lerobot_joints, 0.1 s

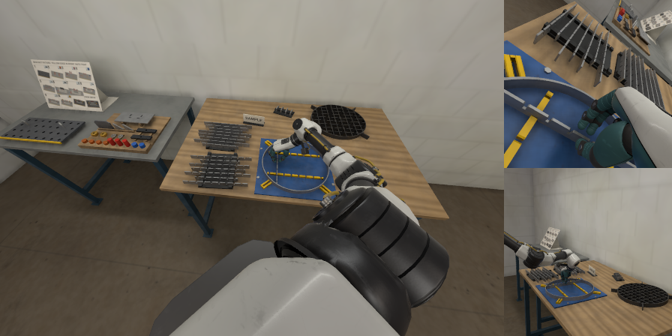R joints 8 53 72 89 -68 -66, 414 -503 41, 4 5 -100, 73 68 6, 11, tips 16 34 124, 24 60 125, 6 60 125, -10 41 65, -22 39 59. Torso joints 453. Base. Head -38 52. Camera 50 -53 698, 48 -38 -79, -62 -79 0
{"j1.pos": 8.3, "j2.pos": 52.9, "j3.pos": 72.0, "j4.pos": 88.6, "j5.pos": -67.7, "j6.pos": -65.8, "grip.pos": 12, "thumb_x.pos": 15.5, "thumb_y.pos": 34.1, "thumb_z.pos": 123.8, "index_x.pos": 23.6, "index_y.pos": 60.3, "index_z.pos": 125.5, "middle_x.pos": 6.3, "middle_y.pos": 60.2, "middle_z.pos": 125.1, "ring_x.pos": -9.8, "ring_y.pos": 40.5, "ring_z.pos": 65.4, "little_x.pos": -21.7, "little_y.pos": 38.8, "little_z.pos": 59.2, "t1.pos": 452.7, "forward.pos": 0.0, "left.pos": 0.0, "turn_left.pos": 0.0, "pan.pos": -38.0, "tilt.pos": 52.0}

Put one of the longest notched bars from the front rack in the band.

{"j1.pos": 6.1, "j2.pos": 55.6, "j3.pos": 76.9, "j4.pos": 89.8, "j5.pos": -66.1, "j6.pos": -60.7, "grip.pos": 12, "thumb_x.pos": 15.5, "thumb_y.pos": 34.0, "thumb_z.pos": 123.9, "index_x.pos": 23.6, "index_y.pos": 60.3, "index_z.pos": 125.5, "middle_x.pos": 5.9, "middle_y.pos": 60.2, "middle_z.pos": 125.1, "ring_x.pos": -9.9, "ring_y.pos": 40.4, "ring_z.pos": 65.4, "little_x.pos": -21.5, "little_y.pos": 38.9, "little_z.pos": 59.3, "t1.pos": 452.7, "forward.pos": 0.0, "left.pos": 0.1, "turn_left.pos": 0.0, "pan.pos": -38.0, "tilt.pos": 52.0}
